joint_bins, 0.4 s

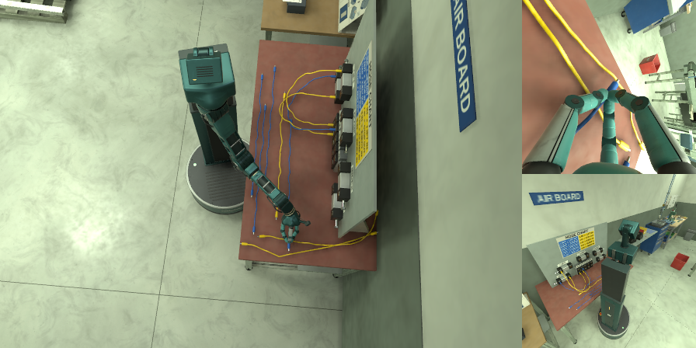R joints -32 25 67 7 -49 87, 624 255 45, 77 -19 -61, 9 -91 39, 0, tips 0 -10 154, 5 3 153, -9 5 155. Torso joints 718. Base. Camera 893 0 2122, -29 8 -95, 19 98 3

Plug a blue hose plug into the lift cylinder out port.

128 128 129 128 128 128 0 128 128 128 128 128 128 128 128 128 128 141 128 129
